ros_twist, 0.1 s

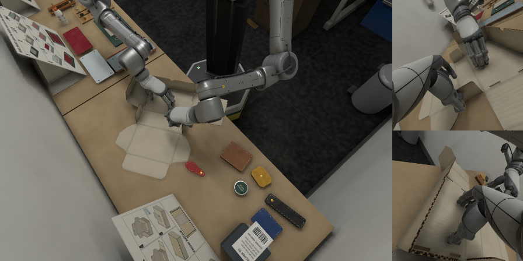R 586 -41 817, 18 3 -98, -1 100 2, 91, tips 10 -2 133, 24 105 135, 6 104 135, -11 105 131. L 669 98 857, 4 -17 -99, -23 96 -17, 28, tips 15 -20 122, 17 -81 123, 7 -47 80, -11 -43 72. Base. Camera 968 371 1654, -34 -22 -91, -44 90 -5

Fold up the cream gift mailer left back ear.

right_twist: {linear: {x: 0.000, y: 0.000, z: 0.000}, angular: {x: 0.00, y: 0.00, z: 0.00}}
right_gripper: {position: 0.089}
right_thumb: {thumb_x: 0.000, thumb_y: 0.000, thumb_z: 0.000}
right_index: {index_x: 0.000, index_y: 0.000, index_z: 0.000}
right_middle: {middle_x: 0.000, middle_y: 0.000, middle_z: 0.000}
right_ring: {ring_x: 0.000, ring_y: 0.000, ring_z: 0.000}
left_twist: {linear: {x: 0.009, y: 0.070, z: -0.009}, angular: {x: 0.53, y: 0.14, z: 0.00}}
left_gripper: {position: 0.028}
left_thumb: {thumb_x: 0.000, thumb_y: 0.000, thumb_z: 0.000}
left_index: {index_x: 0.000, index_y: 0.000, index_z: 0.000}
left_middle: {middle_x: 0.000, middle_y: 0.000, middle_z: 0.000}
left_ring: {ring_x: 0.000, ring_y: 0.000, ring_z: 0.000}
cmd_vel: {linear: {x: 0.000, y: 0.000}, angular: {z: 0.00}}
